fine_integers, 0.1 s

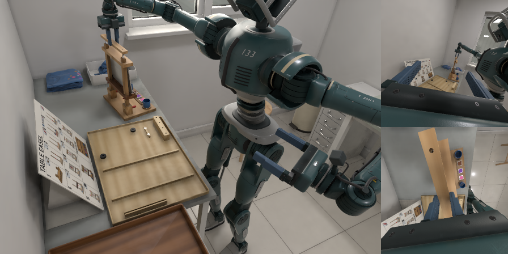R 385 -571 369, 0 0 -100, -99 -12 0, 25. L 301 380 443, 34 -93 14, -94 -35 0, 110. Base. Camera 750 706 876, -43 -66 -61, -86 51 6
38466,-57064,36950,-23446,20883,-20,2490,30140,38005,44265,13453,-9363,15443,11000,0,0,0

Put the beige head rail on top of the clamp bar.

38467,-57065,36696,-23444,20883,-25,35,30136,38010,44264,13453,-9363,15444,11000,-2,-5,0
